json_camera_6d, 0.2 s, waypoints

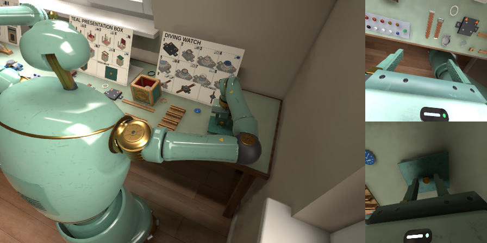R 182 4 939, -2 65 76, 97 19 -14, 39. L -572 -268 932, -2 65 76, 91 33 -26, 110. Base. Camera 749, 2 -65 -76
{"right": {"position": [0.182, 0.004, 0.939], "rotation": [0.230, -0.733, 0.640, 0.973, 0.185, -0.137], "gripper": 0.039}, "left": {"position": [-0.572, -0.268, 0.932], "rotation": [0.421, -0.682, 0.597, 0.907, 0.330, -0.263], "gripper": 0.110}, "base": [0.000, 0.000, 0.000]}

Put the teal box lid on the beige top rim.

{"right": {"position": [0.182, 0.006, 0.942], "rotation": [0.231, -0.734, 0.639, 0.973, 0.186, -0.138], "gripper": 0.039}, "left": {"position": [-0.572, -0.268, 0.932], "rotation": [0.421, -0.683, 0.597, 0.907, 0.330, -0.263], "gripper": 0.110}, "base": [0.000, 0.000, 0.000]}
